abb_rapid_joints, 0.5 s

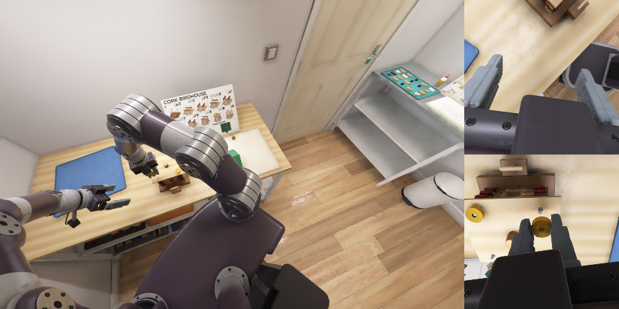R joints -13 37 29 82 0 32 -143, 480 -91 179, 0 0 -100, 40 92 0, 25. L joints -3 29 42 73 45 42 -121, 491 62 209, 2 -48 -88, -100 -4 0, 94. Torso joints 877. Base. Head -52 59. Camera -14 -54 888, 32 -41 -85, -79 -61 0
T_ROB_R: MoveAbsJ [-13.1,36.6,28.7,82.1,0.0,32.4,-143.5], vmax, fine, tool0;
T_ROB_R: g_MoveTo 24.7;
T_ROB_L: MoveAbsJ [-2.8,29.3,42.2,72.8,44.9,42.4,-120.8], vmax, fine, tool0;
T_ROB_L: g_MoveTo 93.8;
Set_torso [877.3];
Set_base [0.0,0.0,0.0];
Set_head [-52.4,58.5];

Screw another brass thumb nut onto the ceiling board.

T_ROB_R: MoveAbsJ [-13.0,38.4,29.4,81.3,0.0,30.7,-143.5], vmax, fine, tool0;
T_ROB_R: g_MoveTo 0.0;
